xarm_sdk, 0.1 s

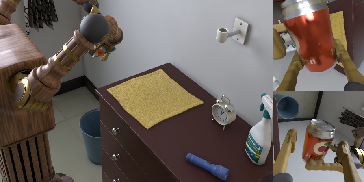R 438 9 1079, 8 73 -68, 0 68 73, 88. L 494 29 1057, 0 -74 -67, 0 67 -74, 61. Camera -230 -1236 1943, 45 64 -62, 83 -56 3
right.set_servo_cartesian([438.3, 8.7, 1078.9, 132.8, 3.1, 176.6])
right.set_gripper_position(751)
left.set_servo_cartesian([494.0, 28.7, 1057.4, -132.0, 0.0, 180.0])
left.set_gripper_position(520)

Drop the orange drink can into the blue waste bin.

right.set_servo_cartesian([435.7, -25.3, 1115.7, 137.9, 4.9, 176.5])
left.set_servo_cartesian([499.2, 69.1, 1071.7, -133.1, -1.0, 183.0])
left.set_gripper_position(470)
